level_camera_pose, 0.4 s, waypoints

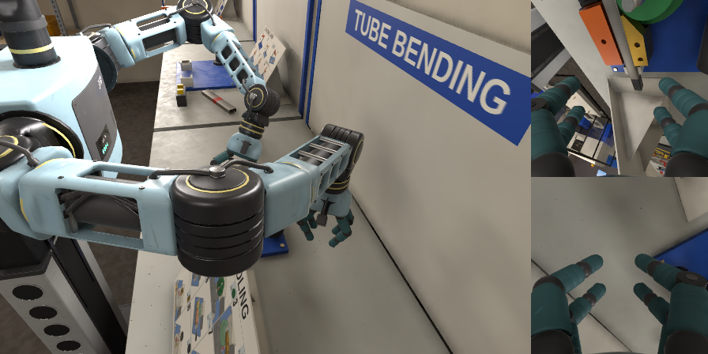R 133 524 477, 0 100 0, -94 0 34, 32, tips 18 -24 131, 19 24 131, -19 24 131, -19 -24 131. L -80 514 621, -35 84 -42, 93 33 -14, 81, tips 19 49 131, 19 -49 131, -19 -49 131, -19 49 131. Base. Camera 685, 1 62 79, 100 -2 0
R533631369500600500406500534032t500500500i500500500m500500500r500500500 L480629405465584458593533486081t500500500i500500500m500500500r500500500 B500500500

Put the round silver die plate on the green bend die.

L481628423472588463583542536081
